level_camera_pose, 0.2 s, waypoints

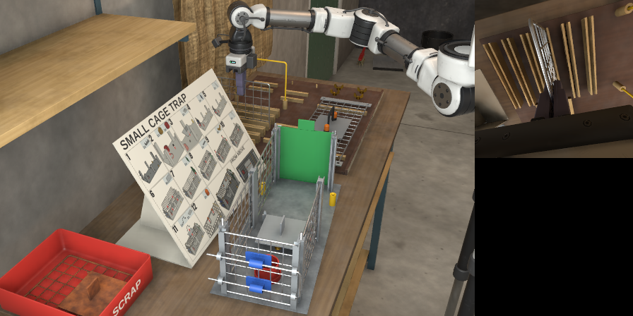R -2 606 1420, 0 100 0, 39 0 92, 3. Base. Camera 732, -1 51 86, 100 2 0
R499652605500600500539500592003 B500500500

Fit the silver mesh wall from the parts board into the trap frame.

R499650605500600500539500592000
